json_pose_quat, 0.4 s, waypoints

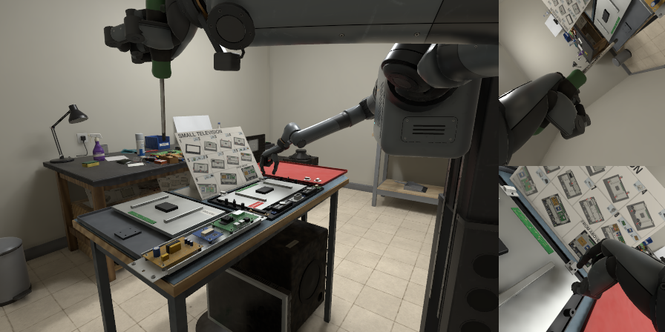R 555 -424 61, 4 -2 -100, 100 1 4, 17, tips 17 23 124, 26 69 125, 6 44 75, -13 40 67. L 514 492 454, 88 45 -12, -44 89 13, 0, tips 23 -36 94, 25 -44 66, 6 -38 66, -13 -38 60. Base. Camera 195 796 370, 34 -91 -22, -94 -35 -1
{"right": {"position": [0.555, -0.424, 0.061], "rotation": [0.023, 0.705, 0.709, 0.006], "gripper": 0.017, "thumb": [0.017, 0.023, 0.124], "index": [0.026, 0.069, 0.125], "middle": [0.006, 0.044, 0.075], "ring": [-0.013, 0.040, 0.067]}, "left": {"position": [0.514, 0.492, 0.454], "rotation": [0.632, -0.128, 0.739, 0.198], "gripper": 0.000, "thumb": [0.023, -0.036, 0.094], "index": [0.025, -0.044, 0.066], "middle": [0.006, -0.038, 0.066], "ring": [-0.013, -0.038, 0.060]}, "base": [0.000, 0.000, 0.000]}

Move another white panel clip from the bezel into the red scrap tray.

{"right": {"position": [0.566, -0.418, 0.061], "rotation": [0.020, 0.797, 0.603, 0.009], "middle": [0.006, 0.043, 0.075]}, "left": {"rotation": [0.631, -0.128, 0.739, 0.198], "index": [0.025, -0.045, 0.064], "middle": [0.006, -0.037, 0.060]}, "base": [0.000, 0.000, -0.001]}
